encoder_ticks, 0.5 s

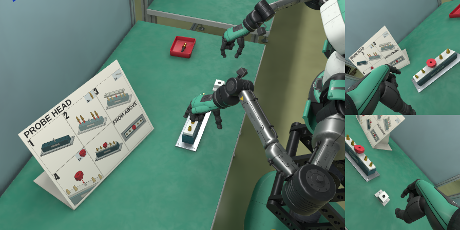R joints 102 64 -84 128 -110 70 -132, 467 -140 143, 0 0 -100, 94 34 0, 19, tips 15 23 124, 15 71 126, 6 43 74, -10 41 66, -21 39 59. L joints 122 86 -100 134 73 -74 49, 440 271 163, 0 0 -100, -100 2 0, 72, tips 15 13 123, 15 -106 123, 6 -43 74, -10 -40 66, -22 -39 60. Torso joints 221. Base. Camera 203 1074 1036, 28 -64 -71, -92 -40 0
3206,2780,1094,3507,797,2842,543,19,15,23,124,15,71,126,6,43,74,-10,41,66,-21,39,59,3442,3031,912,3573,2882,1210,2610,72,15,13,123,15,-106,123,6,-43,74,-10,-40,66,-22,-39,60,221,0,0,2048

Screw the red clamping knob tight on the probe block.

done
